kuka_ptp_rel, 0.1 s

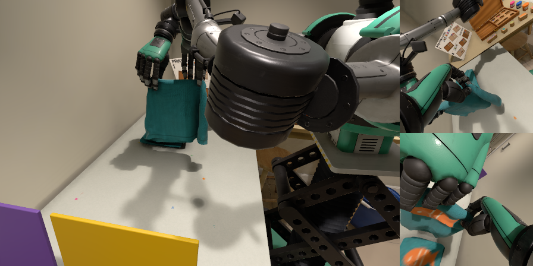R joints 88 25 -64 78 94 -74 -41, 572 0 267, 15 1 -99, 5 100 2, 2, tips 18 42 123, 23 60 126, 4 59 125, -13 53 122, -28 55 109. L joints 94 39 -72 108 101 -68 -14, 436 -10 287, 1 -3 -100, -14 99 -4, 1, tips 16 -42 123, 22 -59 126, 5 -58 126, -13 -52 122, -28 -52 109. Torso joints 235. Base. Camera 307 592 438, 17 -87 -47, -98 -22 5

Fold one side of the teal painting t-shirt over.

R: PTP_REL {A1 -0.48, A2 -1.65, A3 -0.40, A4 0.83, A5 -0.43, A6 1.47, A7 2.23}
R: GRIP(0.0)
R: SET_little({little_x 0.1, little_y -0.9, little_z 0.0})
L: PTP_REL {A1 -0.36, A2 4.12, A3 0.61, A4 3.19, A5 1.00, A6 -0.82, A7 -0.28}
L: GRIP(0.0)
